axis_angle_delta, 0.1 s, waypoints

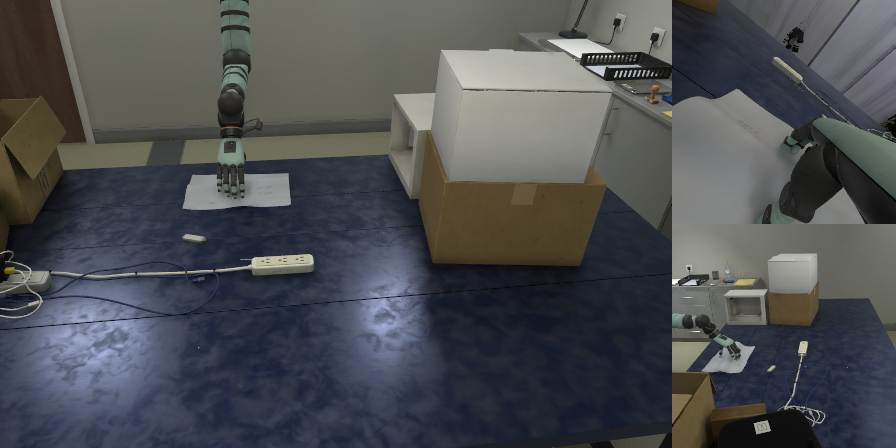R 603 -75 249, 1 0 -100, 99 -14 1, 88, tips 15 -4 125, 25 98 126, 5 101 125, -15 96 122, -38 95 107. Base. Camera 2008 -141 1019, -81 21 -55, 24 97 2

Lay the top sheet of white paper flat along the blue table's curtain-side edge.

position: -0.5 0.0 -0.3; rotation: 0.99 0.01 0.14 0.3; gripper: 6.9; thumb: 0.0 0.6 0.1; index: 0.0 -0.1 0.0; middle: 0.0 -0.3 0.0; ring: 0.0 -0.2 0.0; little: 0.0 -0.1 0.0
base: 0.0 0.0 0.0
